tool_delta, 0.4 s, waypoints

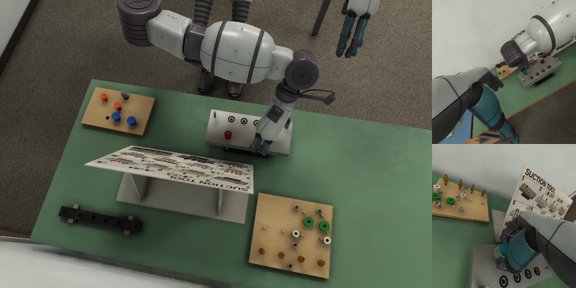R 132 869 344, -1 100 0, -66 0 -75, 42, tips 21 27 153, 33 89 154, 9 89 155. L 327 663 580, 0 100 0, 19 0 98, 119, tips 21 14 152, 30 -130 154, 6 -130 154. Base. Camera 1772, -3 93 36, 100 3 0

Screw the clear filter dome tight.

R499500500501501418499t500500500i500500500m500500500 L501500500500500500500 B500500500
